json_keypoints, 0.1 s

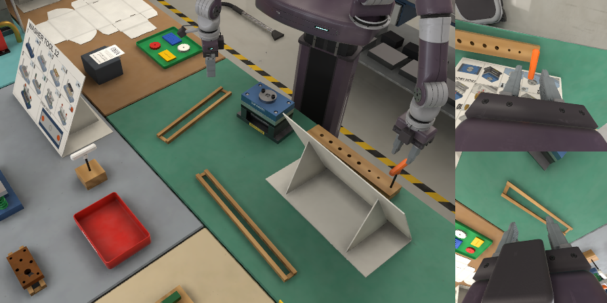R 396 -203 1032, 0 0 -100, 76 65 0, 60. L 398 478 1027, -1 -1 -100, 28 96 -1, 38. Base. Camera 1384 559 1974, -55 -39 -74, -57 82 0
{"right": {"points": [395.9, -203.2, 1151.9, 365.8, -229.1, 1031.7, 426.6, -176.5, 1032.1]}, "left": {"points": [398.7, 478.9, 1147.4, 406.0, 505.6, 1027.0, 389.9, 449.6, 1027.8]}, "base": [0.0, 0.0, 0.000]}

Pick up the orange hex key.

{"right": {"points": [395.8, -203.6, 1151.8, 365.7, -229.5, 1031.7, 426.5, -176.9, 1032.0]}, "left": {"points": [398.5, 481.7, 1136.3, 406.1, 509.4, 1016.2, 390.0, 453.5, 1016.4]}, "base": [0.0, 0.1, 0.000]}
